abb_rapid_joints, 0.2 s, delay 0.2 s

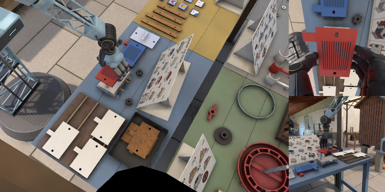R joints -11 42 14 100 -15 40 38, 695 247 148, 0 0 -100, 100 -8 0, 104, tips 0 -69 176, 30 59 178, 0 59 178, -30 59 178. Torso joints 580. Base. Camera 1105 -264 1222, -16 38 -91, 89 45 3
MoveAbsJ [-10.9,42.1,14.0,100.2,-14.9,39.7,37.6], vmax, fine, tool0;
g_MoveTo 104.2;
Set_thumb [0.0,-68.7,176.4];
Set_index [30.3,58.7,178.3];
Set_middle [0.0,58.7,178.2];
Set_ring [-30.3,58.7,178.2];
Set_torso [579.8];
Set_base [0.0,0.0,0.0];

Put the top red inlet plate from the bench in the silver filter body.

MoveAbsJ [-11.1,42.8,13.8,100.2,-15.1,39.0,37.7], vmax, fine, tool0;
g_MoveTo 89.7;
Set_thumb [0.0,-43.4,176.4];
Set_index [30.3,44.9,178.1];
Set_middle [0.0,45.6,178.2];
Set_ring [-30.3,45.6,178.2];
